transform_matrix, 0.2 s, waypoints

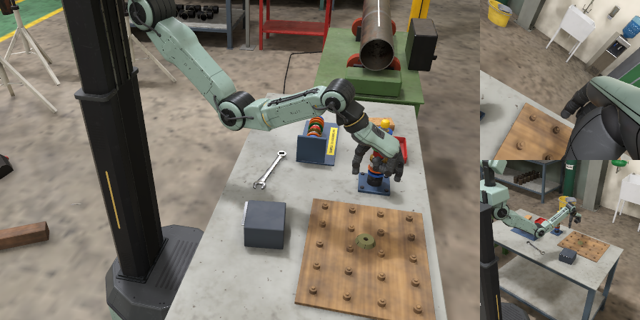R 795 -225 166, 2 2 -100, 99 -12 2, 63, tips 20 -1 149, 20 111 150, 8 53 89, -13 48 80. Base. Camera 675 -1280 894, -21 80 -56, 97 24 -2
matrix: 0.115 0.993 0.020 0.795 0.993 -0.115 0.019 -0.225 0.021 0.018 -1.000 0.166; gripper: 0.063; thumb: 0.020 -0.001 0.149; index: 0.020 0.111 0.150; middle: 0.008 0.053 0.089; ring: -0.013 0.048 0.080
base: 0.000 0.000 0.000

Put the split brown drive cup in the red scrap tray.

matrix: 0.149 0.988 0.028 0.793 0.989 -0.149 0.008 -0.256 0.013 0.026 -1.000 0.136; gripper: 0.051; thumb: 0.020 0.010 0.149; index: 0.020 0.103 0.150; middle: 0.008 0.053 0.090
